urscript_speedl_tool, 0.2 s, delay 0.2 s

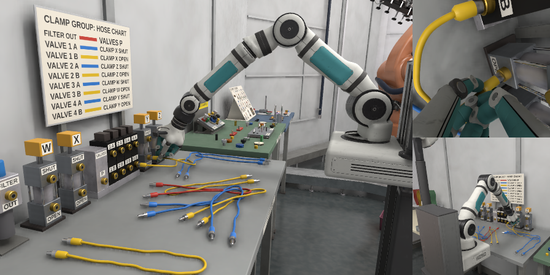R -176 337 1164, -48 86 17, 6 -16 99, 11, tips 0 -8 147, -20 7 93, 12 17 147, -6 10 148, 12 4 124. Base. Camera 393, 0 22 98, 100 -1 0

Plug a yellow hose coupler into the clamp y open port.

speedl(in_tool([0.000, 0.000, 0.000, 0.00, 0.00, 0.00]), a=5)
rq_move(209)
set_thumb([0.000, 0.016, -0.010])
set_index([0.000, 0.000, 0.000])
set_middle([0.008, 0.008, 0.007])
set_ring([-0.014, 0.025, 0.001])
set_little([0.000, 0.000, 0.000])
set_base([-0.002, -0.001, 0.00])
